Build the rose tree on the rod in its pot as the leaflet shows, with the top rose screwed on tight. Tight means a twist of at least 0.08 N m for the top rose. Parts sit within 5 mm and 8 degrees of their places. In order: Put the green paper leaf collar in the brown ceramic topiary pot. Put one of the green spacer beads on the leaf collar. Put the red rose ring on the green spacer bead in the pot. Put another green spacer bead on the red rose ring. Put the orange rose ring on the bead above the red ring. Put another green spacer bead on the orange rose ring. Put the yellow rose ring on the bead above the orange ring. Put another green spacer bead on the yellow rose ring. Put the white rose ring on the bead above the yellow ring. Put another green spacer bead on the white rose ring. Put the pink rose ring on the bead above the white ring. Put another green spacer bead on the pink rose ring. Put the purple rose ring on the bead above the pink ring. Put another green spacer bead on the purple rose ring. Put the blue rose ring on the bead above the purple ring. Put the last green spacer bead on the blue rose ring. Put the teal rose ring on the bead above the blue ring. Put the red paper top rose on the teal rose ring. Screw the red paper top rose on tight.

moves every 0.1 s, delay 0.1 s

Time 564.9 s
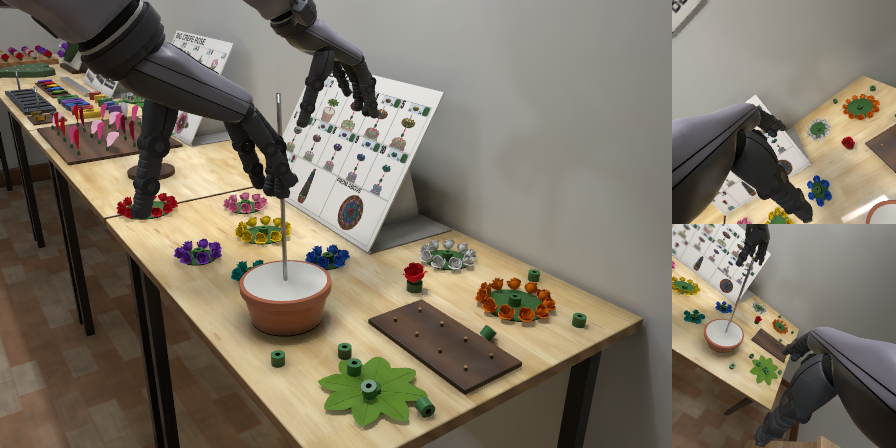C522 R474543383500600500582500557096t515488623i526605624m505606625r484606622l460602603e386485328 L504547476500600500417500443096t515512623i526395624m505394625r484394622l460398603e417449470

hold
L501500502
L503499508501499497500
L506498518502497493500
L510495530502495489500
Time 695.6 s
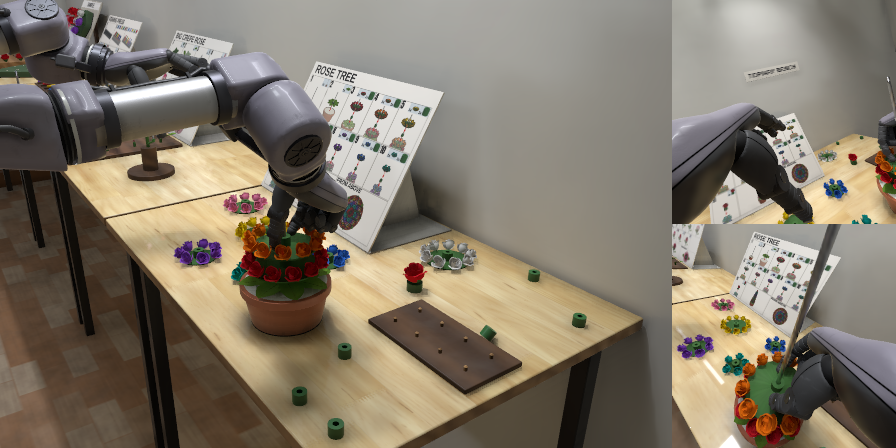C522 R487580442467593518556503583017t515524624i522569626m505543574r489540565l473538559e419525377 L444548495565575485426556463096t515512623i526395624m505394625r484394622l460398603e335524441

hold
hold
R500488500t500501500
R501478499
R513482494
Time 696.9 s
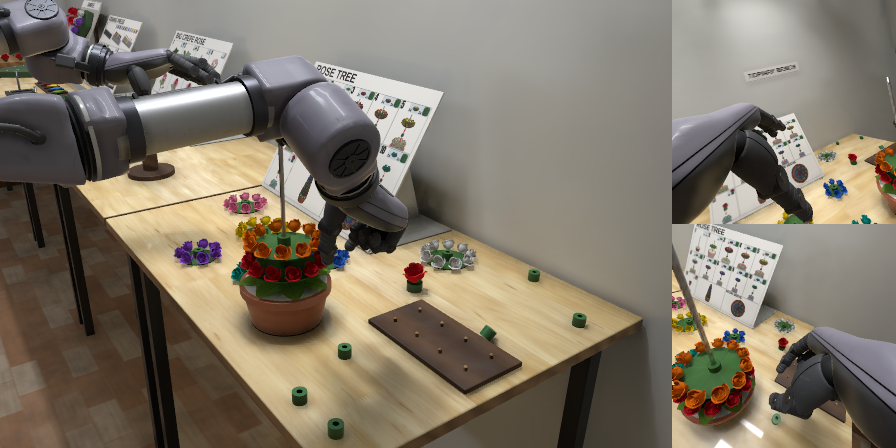C522 R506580422474593527576503565016t515525624i522569626m505543574r489540566l473538559e428523360 L444548495565575485426556463096t515512623i526395624m505394625r484394622l460398603e335525441

R501540488500512500500
R499541493500510500500
R499536496499507499500
R500530498
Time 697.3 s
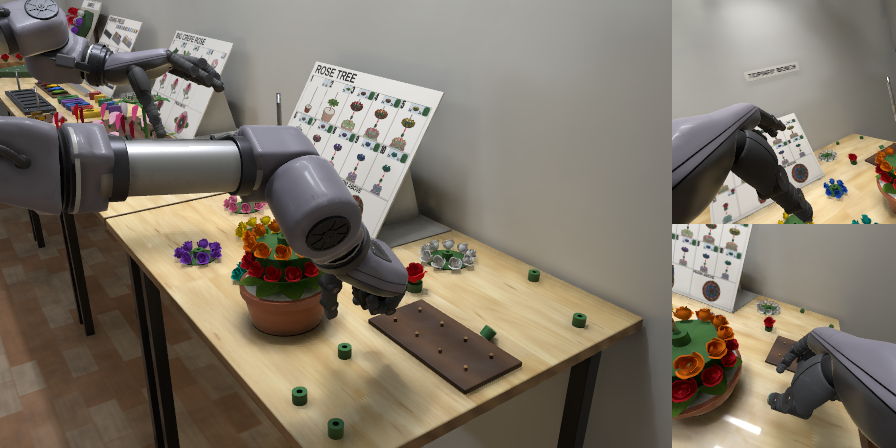C522 R507597418477593530585504553016t515525624i522569626m505543574r489540566l473538559e427524362 L444548495565575485426556463096t515512623i526395624m505394625r484394622l460398603e335524441

R500524500
R500517500
R499514500
R500512500
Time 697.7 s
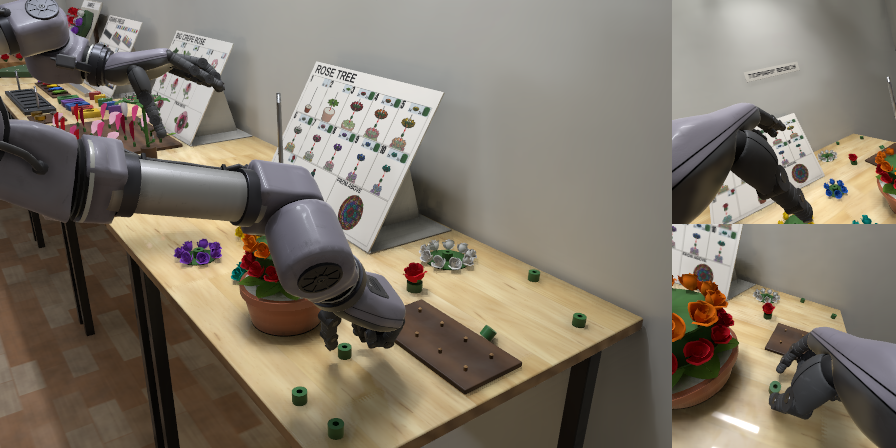C522 R507606418478593530585503552016t515525624i522569626m505543574r489540566l473538559e430523366 L444548495565575485426556463096t515512623i526395624m505394625r484394622l460398603e335524441

R501510500
R500506500
hold
R500500500
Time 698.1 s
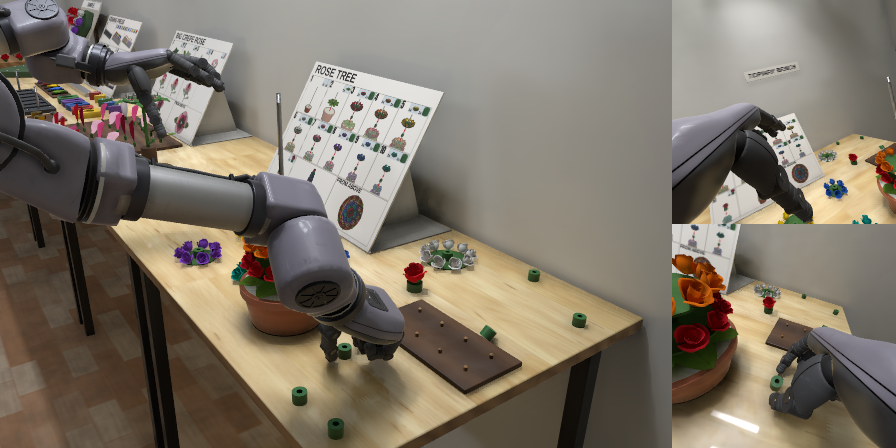C522 R507608418478593530585503552016t515525624i522569626m505543574r489540566l473538559e431522367 L444548495565575485426556463096t515512623i526395624m505394625r484394622l460398603e335524441

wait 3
R500501501
hold
hold
R500500500
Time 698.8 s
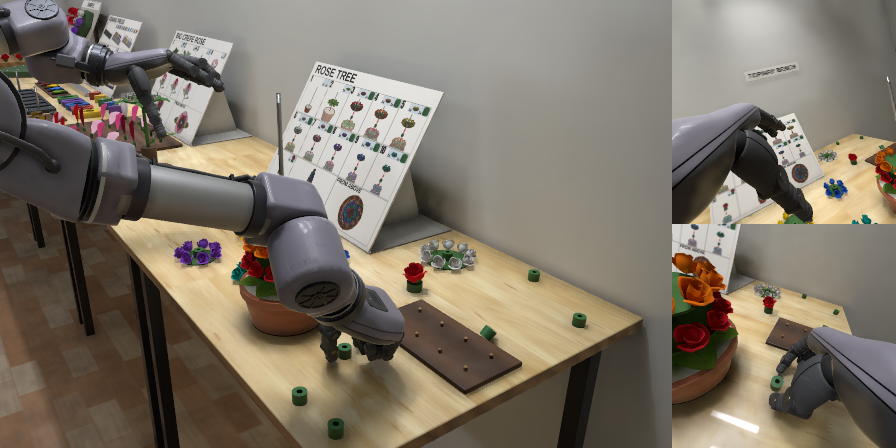C522 R507608418478593530585503552016t515525624i522569626m505543574r489540566l473538559e431522367 L444548495565575485426556463096t515512623i526395624m505394625r484394622l460398603e335524441

hold
Rt500502500i500496500
Rt500505500i499493500
Rt500505500
Rt500505500i499493499
Rt500504500i499493499
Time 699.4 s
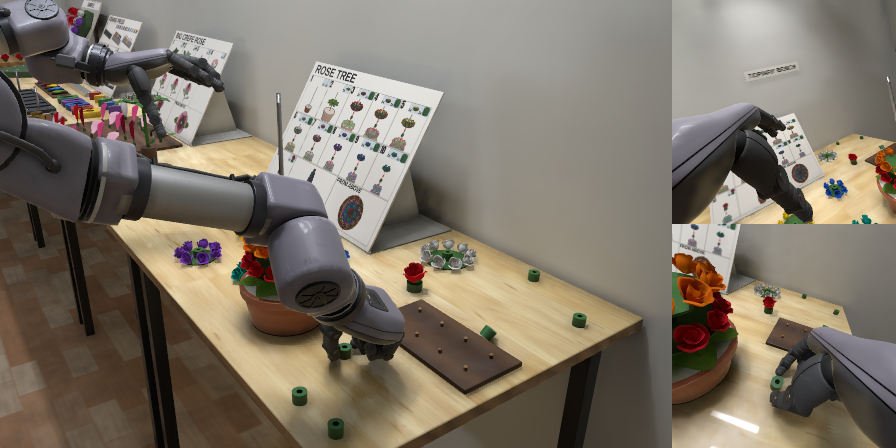C522 R507608418478593530585503552007t515530624i522561626m505543574r489540566l473538559e431522367 L444548495565575485426556463096t515512623i526395624m505394625r484394622l460398603e335524441

Rt500504500i499494500
Rt500501500i500499500
Rt501505498i500496498r500500499
Rt501510497i499492496m500500497r500500497l500500498
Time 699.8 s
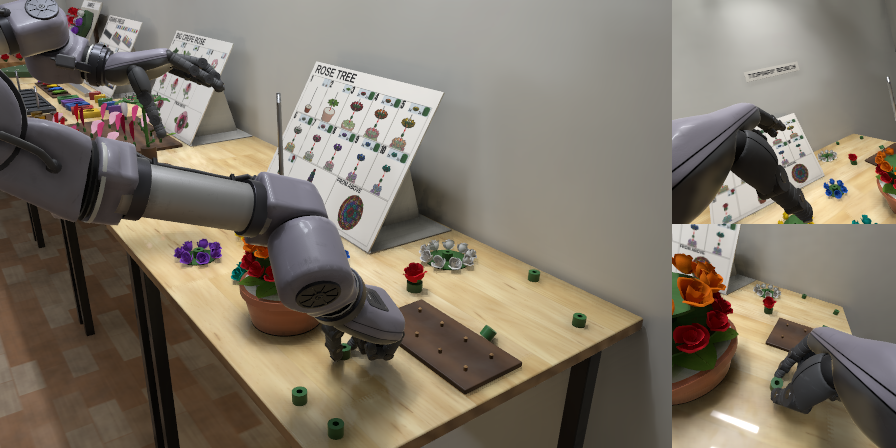C522 R507608418478593530585503552005t515531625i521558626m505543574r489540566l473538559e431522367 L444548495565575485426556463096t515512623i526395624m505394625r484394622l460398603e335524441

Rt501512496i499489495
Ri499490496m500500497r500500497l500500497
Rt502511497m500500497r500500497
Rt503510497i499490496m500500497l500500498
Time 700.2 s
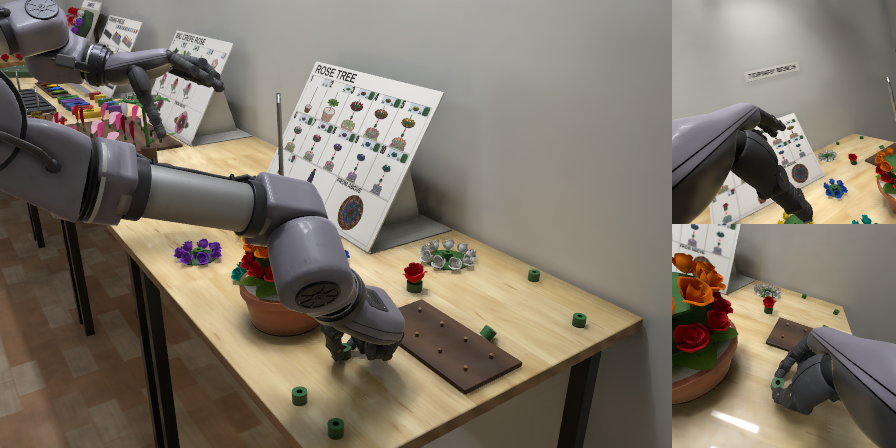C522 R507608418478593530585503552002t513533624i521557625m505543570r489540562l473538556e431522367 L444548495565575485426556463096t515512623i526395624m505394625r484394622l460398603e335524441

Rm500500497r500500497l500500498
hold
Rm500500497r500501497l500501498
hold
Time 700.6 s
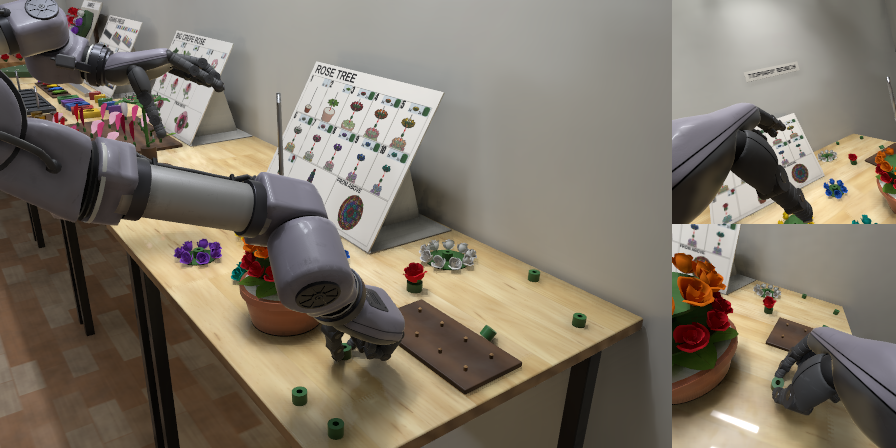C522 R507608418478593530585503552003t514533624i521557625m505543566r488541558l473538553e431522367 L444548495565575485426556463096t515512623i526395624m505394625r484394622l460398603e335524441

Rm500500497r500501498l500501498
hold
hold
R500496500t503511497m500501499r500501499l500501499
R499492500
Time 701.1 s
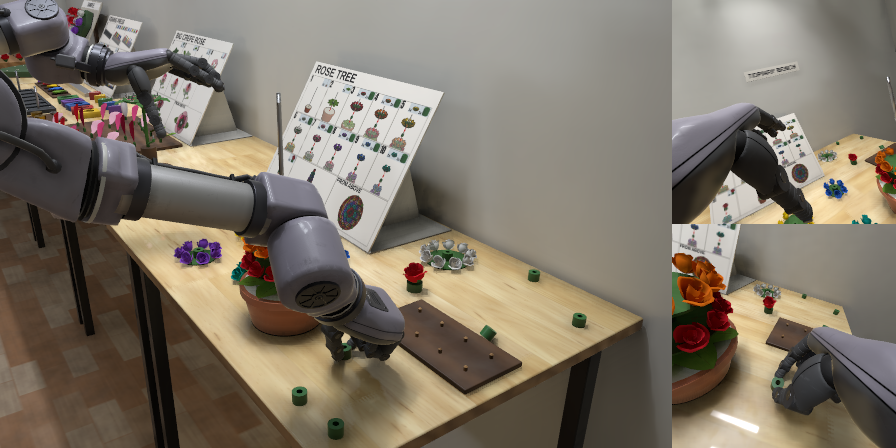C522 R507608418478593530585503552003t514533624i521557625m505543564r488541557l473539552e431522367 L444548495565575485426556463096t515512623i526395624m505394625r484394622l460398603e335525441

R500486500
R501478500
R501468502500497500500
R500460503500494500500
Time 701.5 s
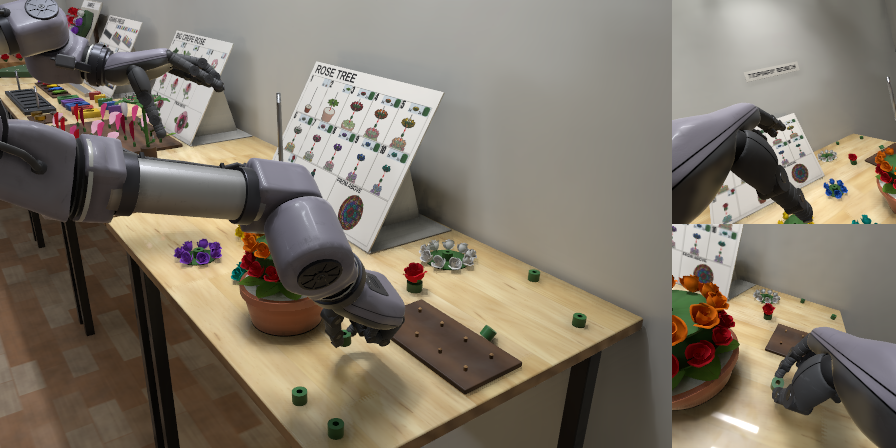C522 R507598419478593529584503554003t514533624i521557625m505544563r488542556l472540551e427523363 L444548495565575485426556463096t515512623i526395624m505394625r484394622l460398603e335525441

R499454504501492500500
R498452504501492501500
R499451504500491501500
R500451505500491501500
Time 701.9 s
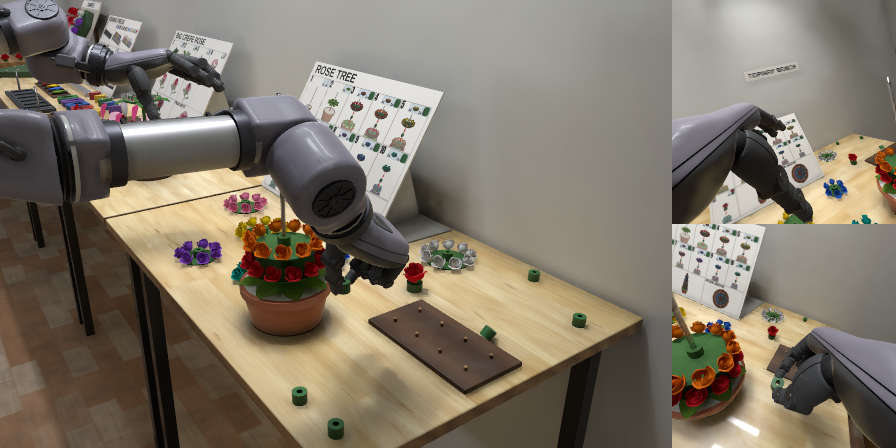C522 R506577420475593526578503563003t514533624i521557625m505544563r488542556l472540551e427523358 L444548495565575485426556463096t515512623i526395624m505394625r484394622l460398603e335525441

R498452507501491501500
R494455509501491501500
R492456510500491501500t504511497m500501499r500501500
R492454511500491501500
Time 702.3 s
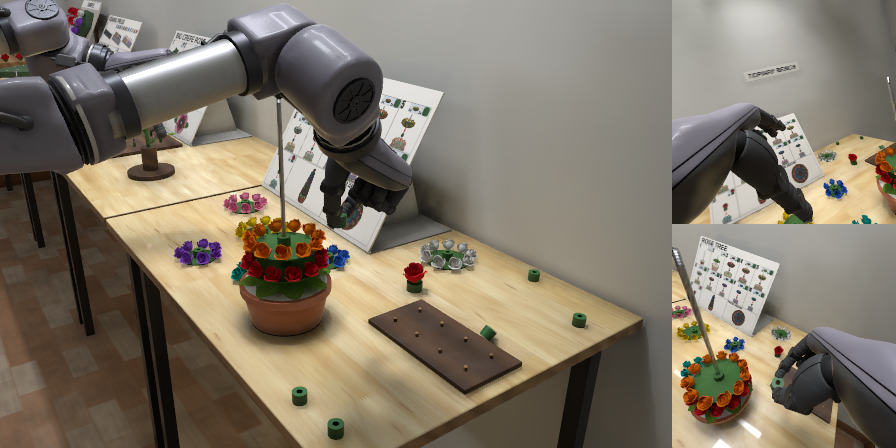C522 R504559423472593524570503571003t514533624i521557625m505544563r488542556l472540551e431522357 L444548495565575485426556463096t515512623i526395624m505394625r484394622l460398603e335525441

R493454511500491501500
R493454510501492501500
R491454510501492500500
R488455512500492500500
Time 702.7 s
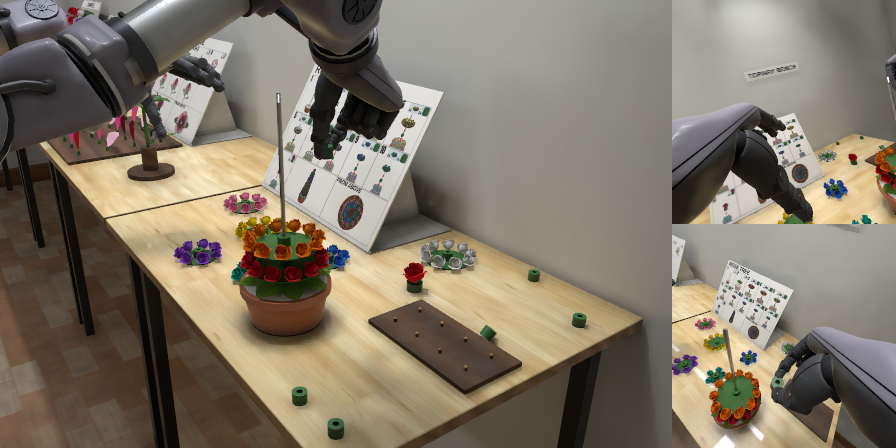C522 R500537427469593520559503580004t515533624i521557625m505545562r488543556l472540551e436520359 L444548495565575485426556463096t515512623i526395624m505394625r484394622l460398603e335524441

R483462519500495501500
R478472525
R478485524500499501500
R481495520
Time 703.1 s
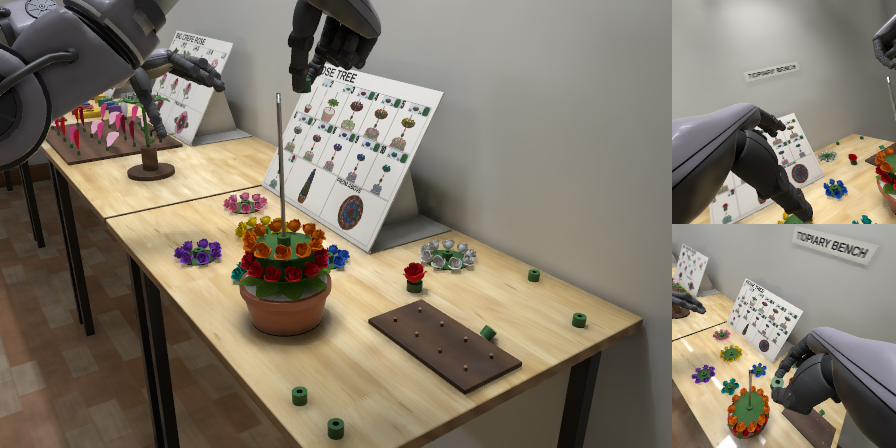C522 R493524435468593519556503583004t515533624i521557625m505545562r488543556l472540551e434521374 L444548495565575485426556463096t515512623i526395624m505394625r484394622l460398603e335524441

R485501517
R488503515
R493507509
R498509503
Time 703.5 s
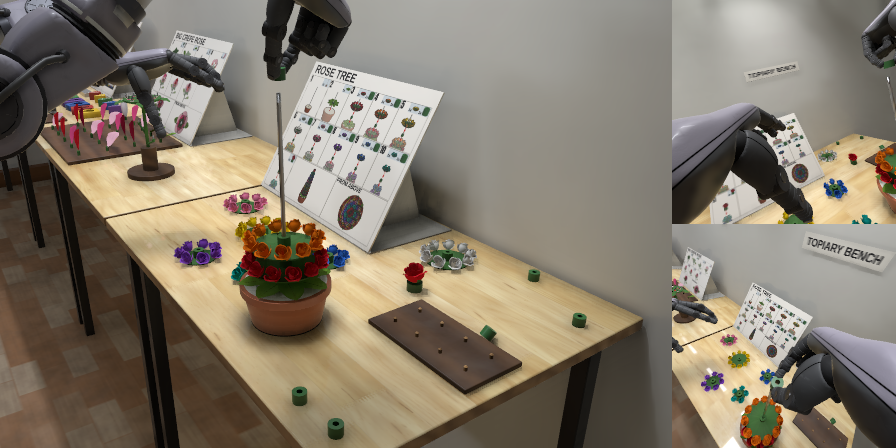C522 R486526442467593518556503583004t515533624i521557625m505545562r488543556l472540551e427522384 L444548495565575485426556463096t515512623i526395624m505394625r484394622l460398603e335524441

R500506500
R500502500
hold
hold
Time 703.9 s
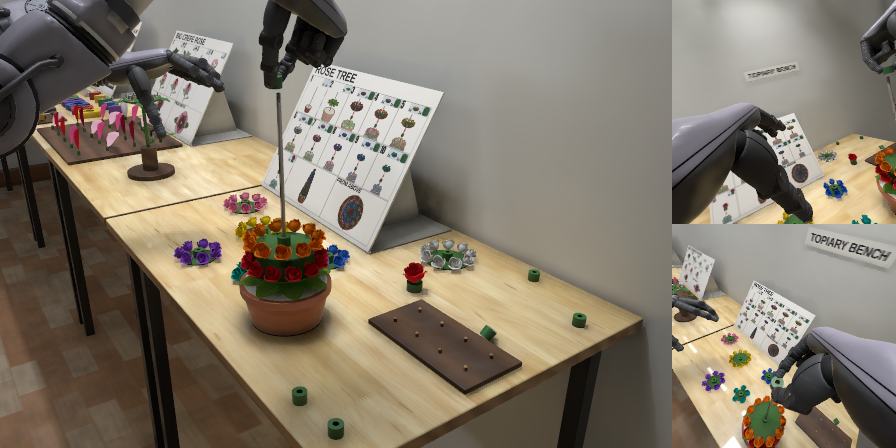C522 R486527442467593518556503583004t515533624i521557625m505545562r488543556l472540551e426522384 L444548495565575485426556463096t515512623i526395624m505394625r484394622l460398603e335524441

R502500501
R503501502
R503501501
R501501500
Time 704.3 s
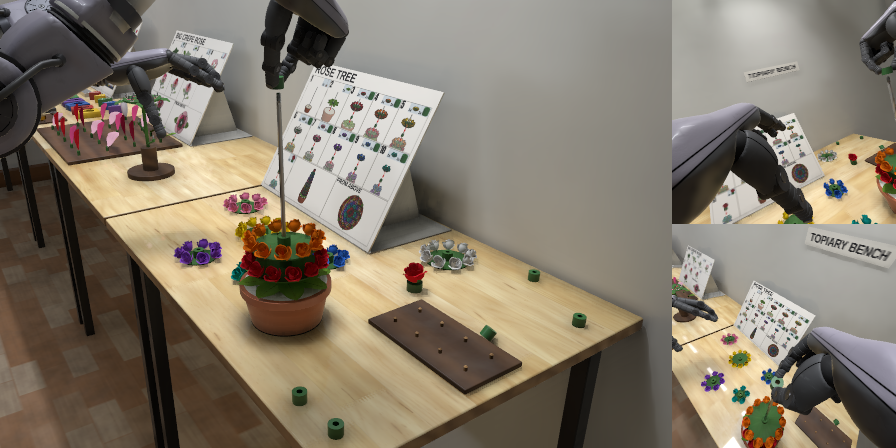C522 R487528443467593518556503583004t515533624i521557625m505545562r488543556l472540551e427522384 L444548495565575485426556463096t515512623i526395624m505394625r484394622l460398603e335524441

hold
hold
hold
R500501500
hold
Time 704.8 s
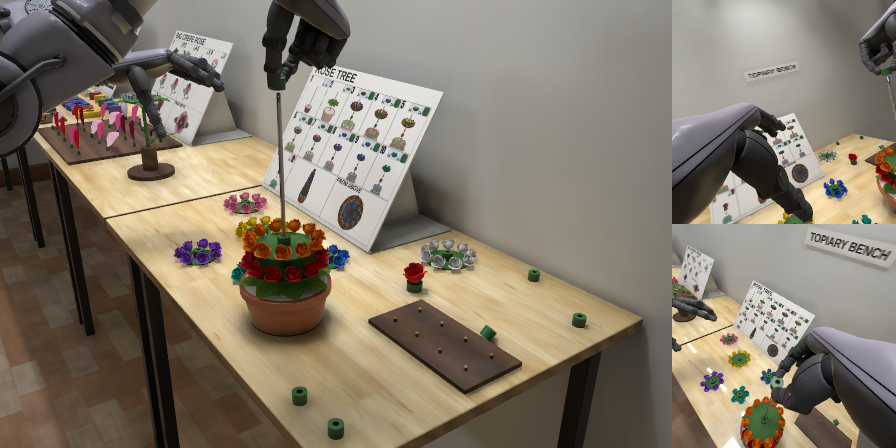C522 R487528443467593518556503583004t515533624i521557625m505545562r488543556l472540551e427522384 L444548495565575485426556463096t515512623i526395624m505394625r484394622l460398603e335524441

R500501500
R500502500
R500503500
R500504500
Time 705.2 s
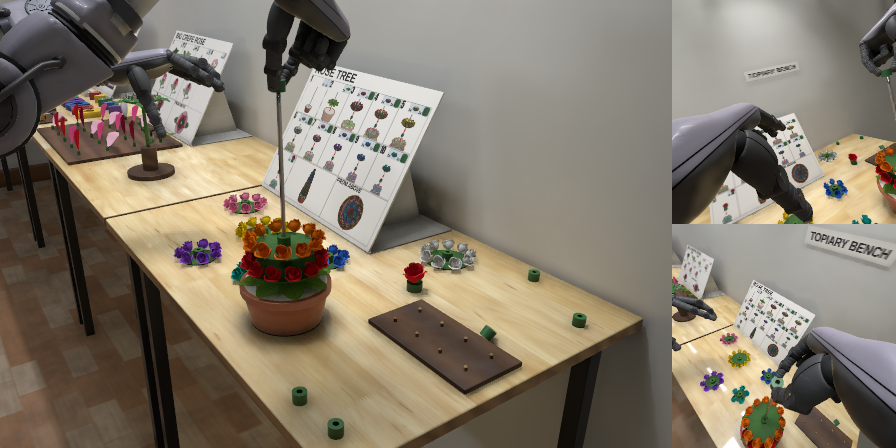C522 R487529443467593518556503583004t515533624i521557625m505545562r488543556l472540551e426522383 L444548495565575485426556463096t515512623i526395624m505394625r484394622l460398603e335524441

R500505500
R500506499
R500506499
R500505499
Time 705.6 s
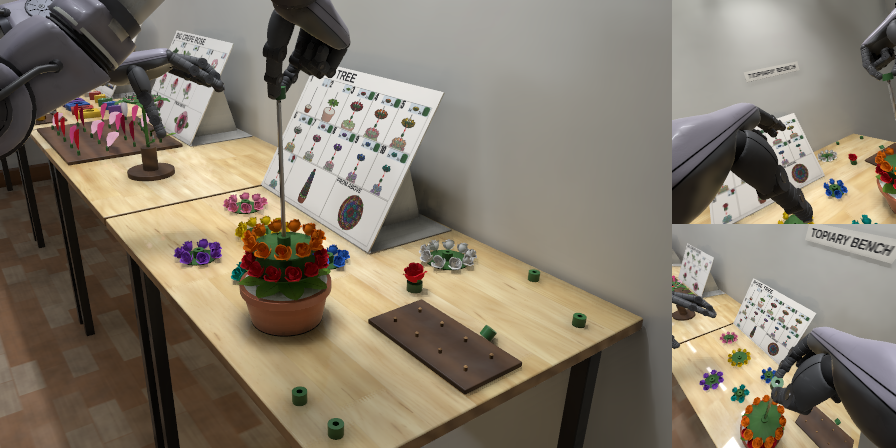C522 R487531443467593518556503583004t515533624i521557625m505545562r488543556l472540551e426522382 L444548495565575485426556463096t515512623i526395624m505394625r484394622l460398603e335524441

hold
hold
hold
R499506500t501511497i499490497
R499514500
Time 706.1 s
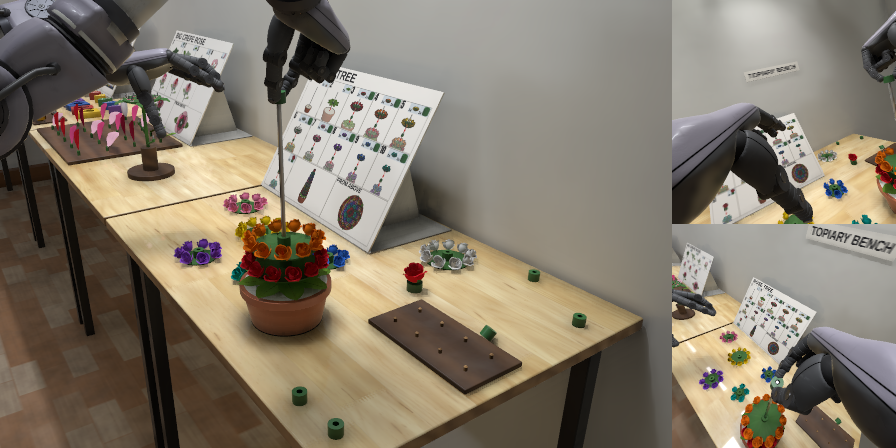C522 R487533442467593518556503583004t515533624i521557625m505545562r488543556l472540551e425523382 L445548495565575485426556463096t515512623i526395624m505394625r484394622l460398603e335524441

R500523500
R501531501
R500536500
R498537499
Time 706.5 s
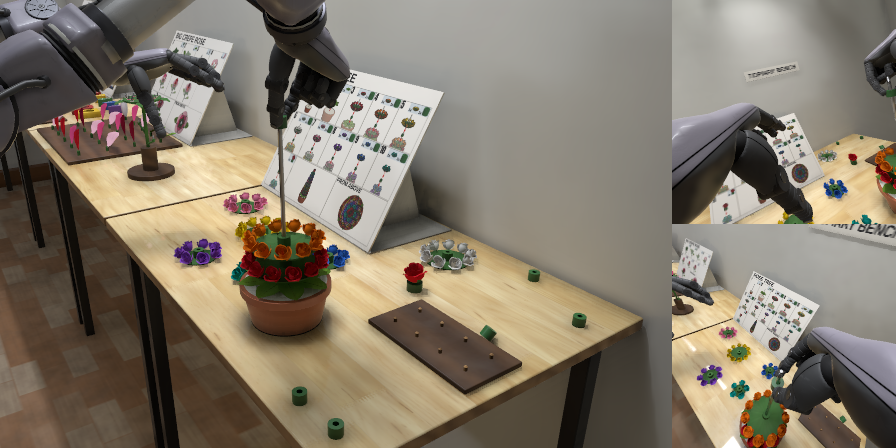C522 R487546443467593518555504583003t514533624i521558625m505545562r488543556l472540551e421524379 L444548495565575485426556463096t515512623i526395624m505394625r484394622l460398603e335525441

R499536498
R500536499
R501537501t504509497i499489495
R500535501
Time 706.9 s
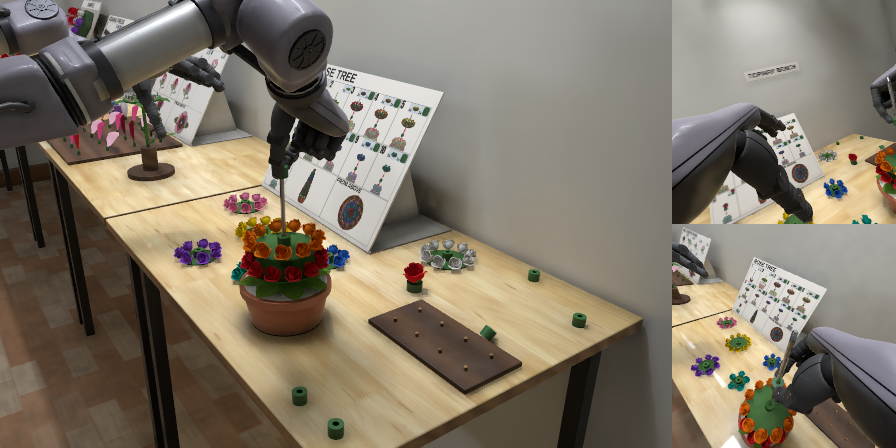C522 R487560442467593518555504583003t514533624i521558626m505545562r488543556l472540551e419525377 L444548495565575485426556463096t515512623i526395624m505394625r484394622l460398603e335524441

R500533501
R500530501
R500522501
R499513500
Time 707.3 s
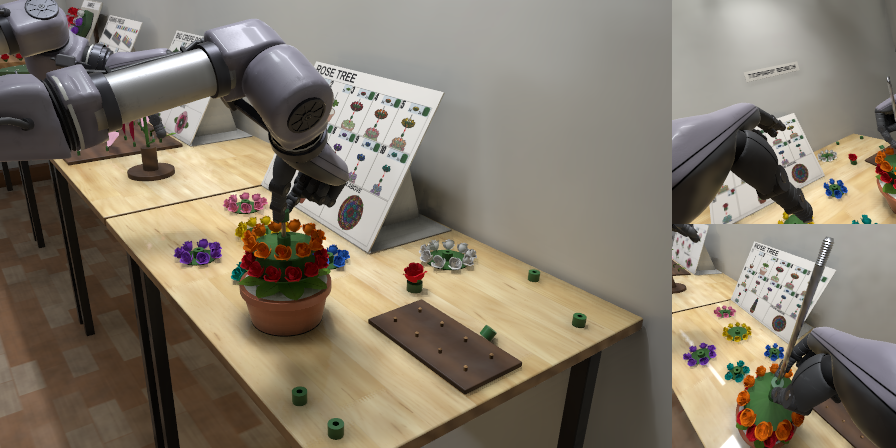C522 R487574443467593518555504583004t515532624i521557625m505545562r488543556l472540551e419525377 L444548495565575485426556463096t515512623i526395624m505394625r484394622l460398603e335524441

R499506500
hold
hold
hold
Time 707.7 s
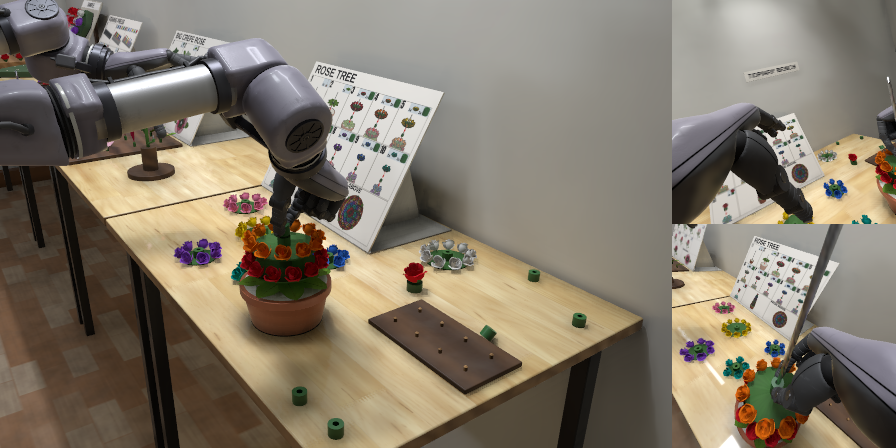C522 R487576443467593518556503583004t515532624i521557625m505545562r488543556l472540551e419525377 L444548495565575485426556463096t515512623i526395624m505394625r484394622l460398603e335524441

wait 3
R499500501
hold
hold
Rt502509498i500493498
Rt501503499i500498499
Rt500499500i500501500
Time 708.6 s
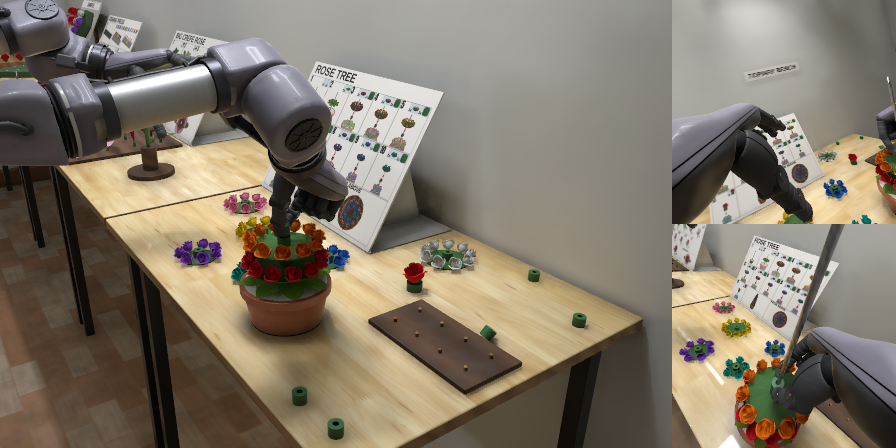C522 R487576443467593518556503583004t514532624i521557625m505545562r488543556l472540551e419525377 L444548495565575485426556463096t515512623i526395624m505394625r484394622l460398603e335524441

hold
Rt500499500i500501500
hold
Rt500497500i500503500
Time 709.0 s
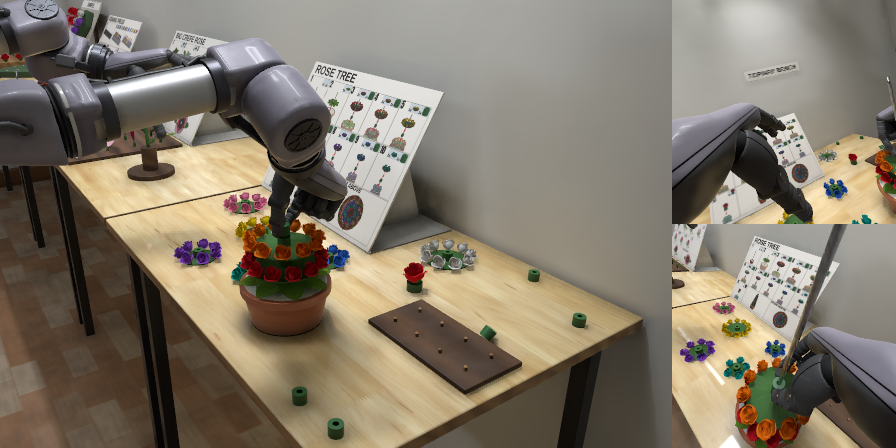C522 R487576443467593518556503583007t514530624i522559625m505545562r488543556l472540551e418525377 L444548495565575485426556463096t515512623i526395624m505394625r484394622l460398603e335524441

Rt501493500i501508500m500499503r500499503l500499502
Rm500498507r500499505l500499504
Rt501497500i501506500m500498507r500499505l500499504
Ri500503501m500499507r500499505l500499505
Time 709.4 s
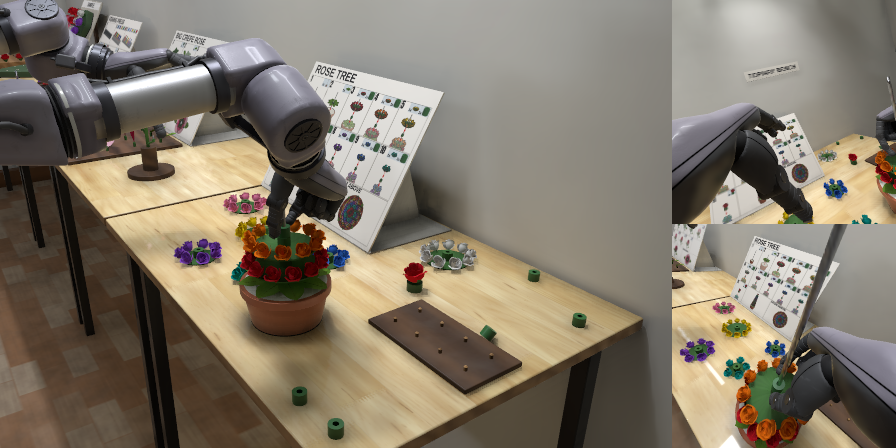C522 R487576443467593518556503583016t515524624i522567625m505543569r488542561l473539555e418525377 L444548495565575485426556463096t515512623i526395624m505394625r484394622l460398603e335524441

Rm500500505r500499504l500499504
Rr500498504l500499503
Rm500501502
Rl500500501
R500498500m500500501
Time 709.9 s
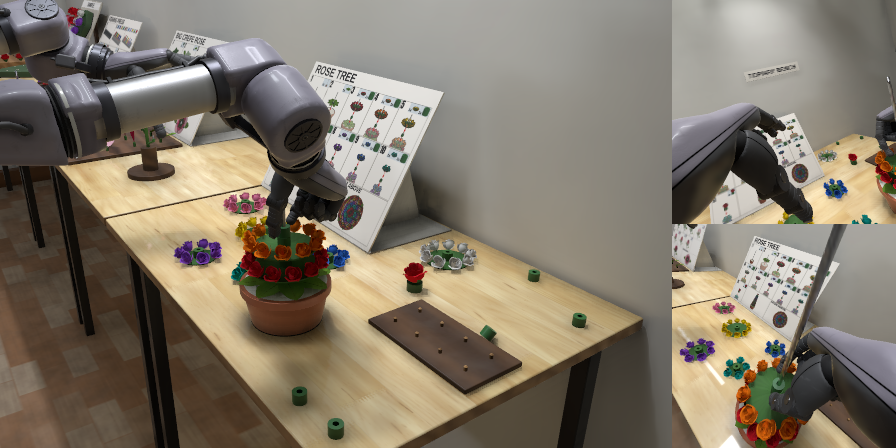C522 R487576443467593518556503583017t515524624i522568626m505544574r489540565l473538559e418525377 L444548495565575485426556463096t515512623i526395624m505394625r484394622l460398603e335524441

R501489500
R503479499
R512473496
R519469494
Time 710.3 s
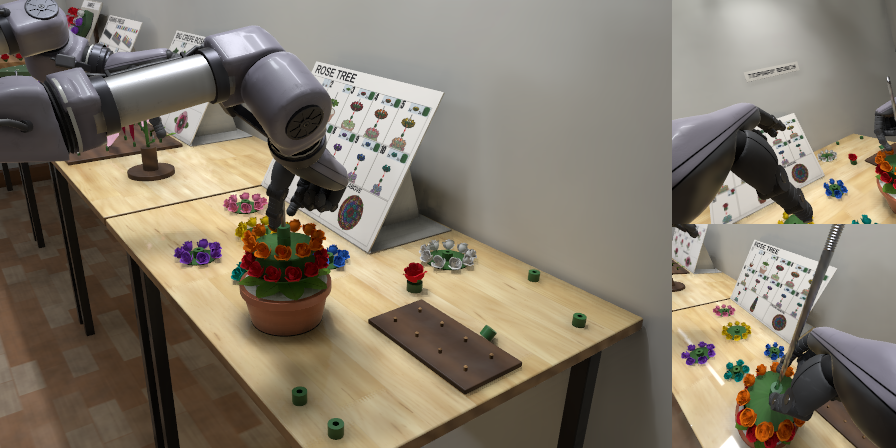C522 R488570443467593518556503583016t515524624i522568626m505543574r489540566l473538559e420524377 L444548495565575485426556463096t515512623i526395624m505394625r484394622l460398603e335525441

R516464494
R508460496
R503457497
R502455498
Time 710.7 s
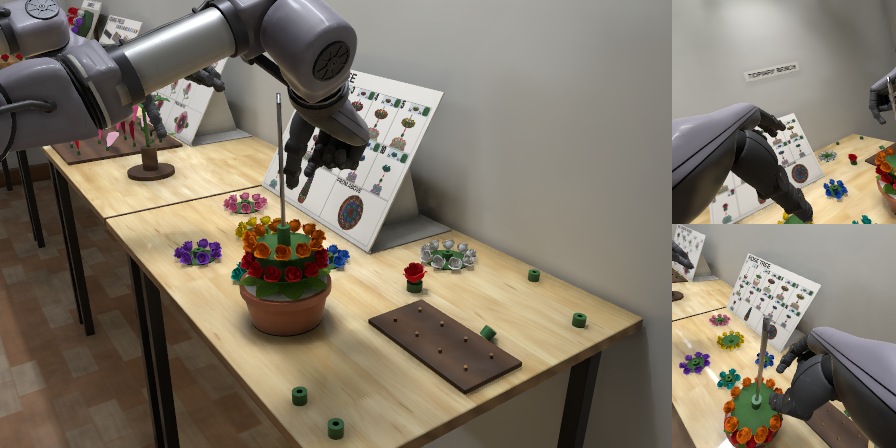C522 R493551440468593518556503583016t515525624i522568626m505543574r489540566l473538559e426523375 L444548495565575485426556463096t515512623i526395624m505394625r484394622l460398603e335525441

R501454499
R499453501
R500454502
R500458502
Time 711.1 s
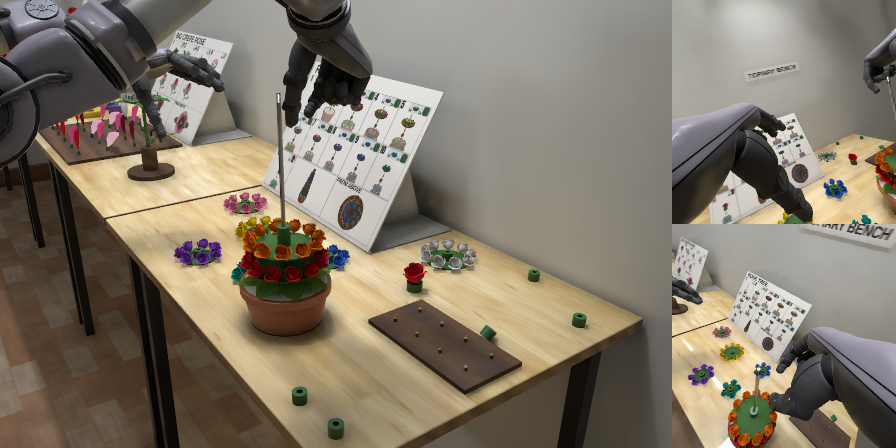C522 R493530440468593518556503583016t515525624i522568626m505543574r489540566l473538559e432521378 L444548495565575485426556463096t515512623i526395624m505394625r484394622l460398603e335525441

R501474501
hold
hold
hold
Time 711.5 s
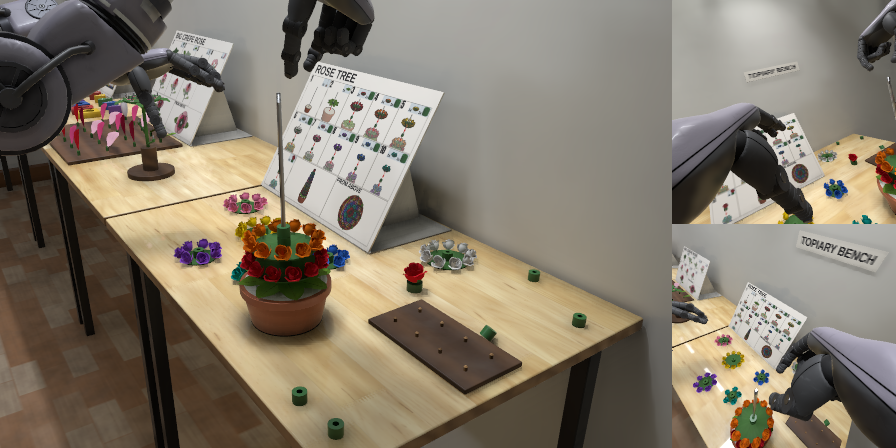C522 R494524441468593518556503583016t515525624i522568626m505543574r489540566l473538559e435520380 L444548495565575485426556463096t515512623i526395624m505394625r484394622l460398603e335525441

R500500501
B502506500
B504516500
R499500502 B506528500
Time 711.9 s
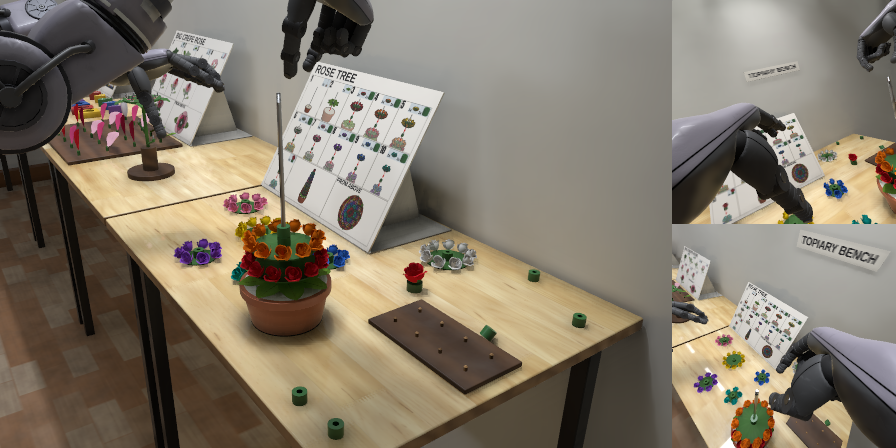C522 R493524443467593518556503583016t515525624i522568626m505543574r489540566l473538559e434520383 L444548498565575484426556463096t515512623i526395624m505394625r484394622l460398603e334524444

B508538500
B511547500
B512554500
B513559499
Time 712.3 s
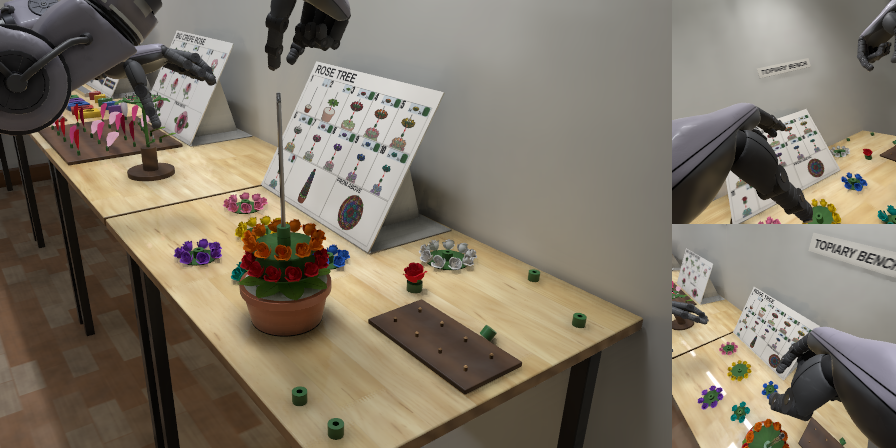C522 R484524466467593518556503583016t515525624i522568626m505543574r489540566l473538559e426520402 L435548520565575485426556463096t515512623i526395624m505394625r484394622l460398603e327524463

B514561499
B514563500
B513561500
B513558500
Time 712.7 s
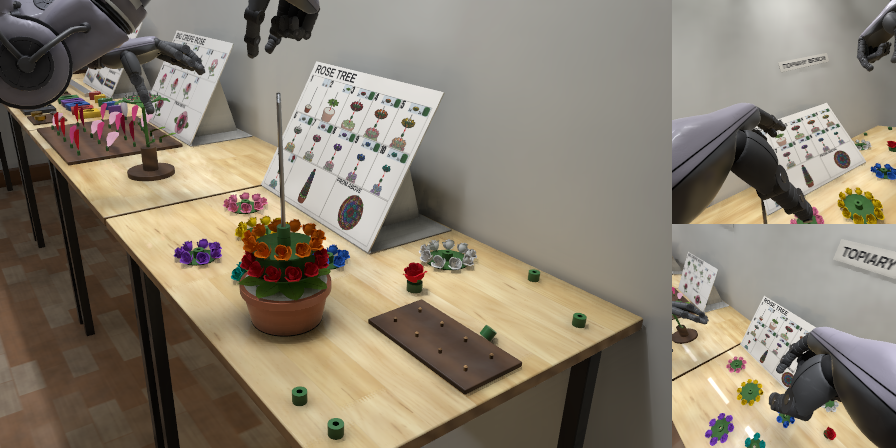C522 R474524489467593518556503583016t515525624i522568626m505543574r489540566l473538559e416520428 L425548544565575485426556463096t515512623i526395624m505394625r484394622l460398603e316524489

B512551500
B510544499
B508536499
B505525500
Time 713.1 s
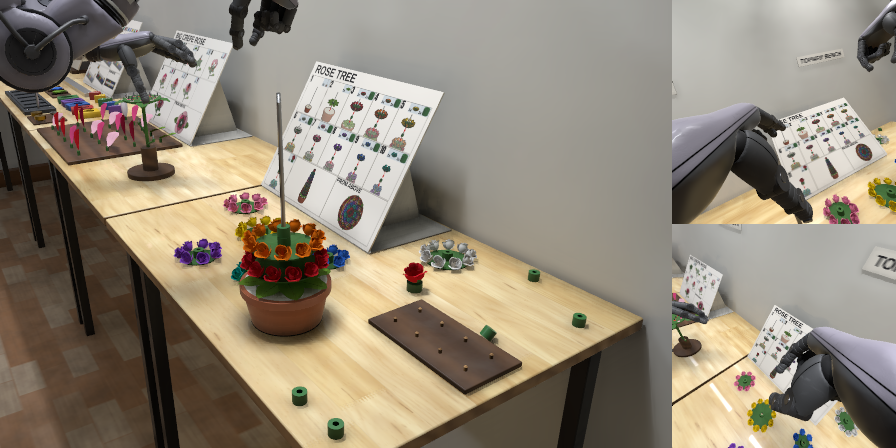C522 R467524509467593518556503583016t515525624i522568626m505543574r489540566l473538559e408520447 L418548563565575485426556463096t515512623i526395624m505394625r484394622l460398603e309525509

B503514500
hold
hold
hold
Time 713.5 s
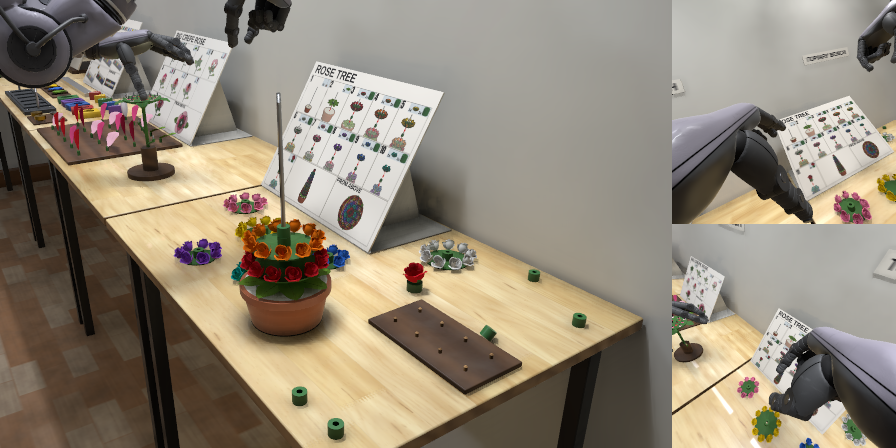C522 R466524511467593518556503583016t515525624i522568626m505543574r489540566l473538559e407520451 L417548566565575484426556463096t515512623i526395624m505394625r484394622l460398603e307525512

hold
hold
R500518500500501500500
R499537500500503500500
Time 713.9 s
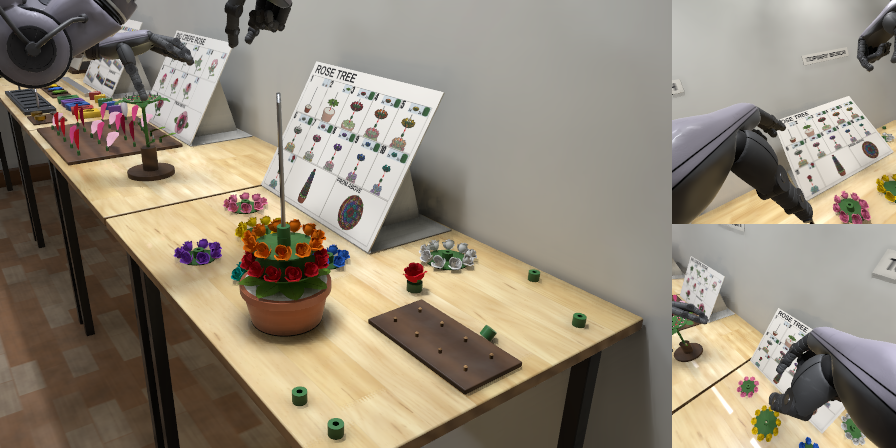C522 R466529511467593519557503582016t515525624i522568626m505543574r489540566l473538559e406520450 L417548566565575484426556463096t515512623i526395624m505394625r484394622l460398603e307524512

R500545501500503500500
R503543502500503500500
R504543501500503499500
R503544500500503499500
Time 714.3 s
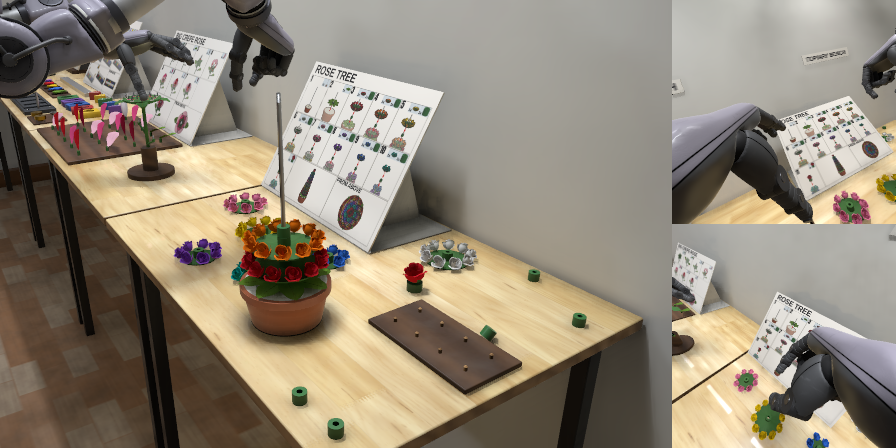C522 R467546512468593520560504580016t515525624i522568626m505543574r489540566l473538559e399523448 L417548566565575484426556463096t515512623i526395624m505394625r484394622l460398603e307524512

R502545499500504500500
R503545499500504499500
R503547501500503499500
R503547502500503499500
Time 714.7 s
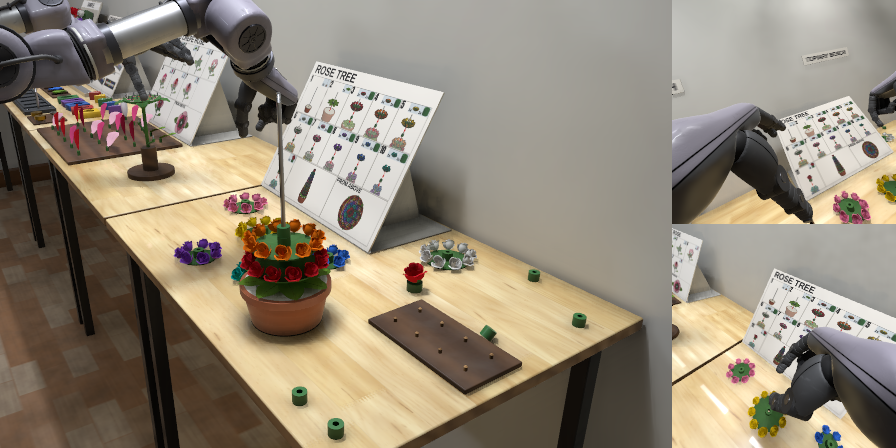C522 R468566512469593521564504577016t515525624i522568626m505543574r489540566l473538559e396524447 L417548566565575484426556463096t515512623i526395624m505394625r484394622l460398603e307524512

R503545503500503499500
R502544502500504500500
R502543501500504499500
R502542499500503499500
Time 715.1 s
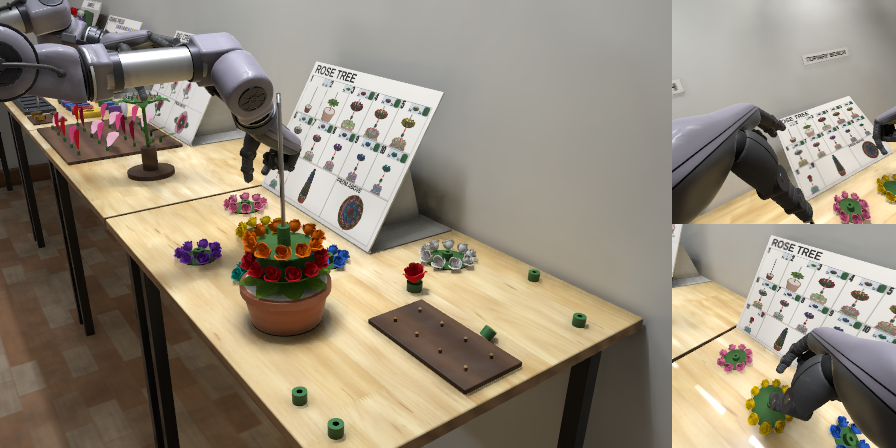C522 R469586513470593523567504574016t515525624i522568626m505543574r489540566l473538559e397523449 L417548566565575484426556463096t515512623i526395624m505394625r484394622l460398603e307524512

R502539499500502499500
R503533499500502499500
R502526500
R500521500
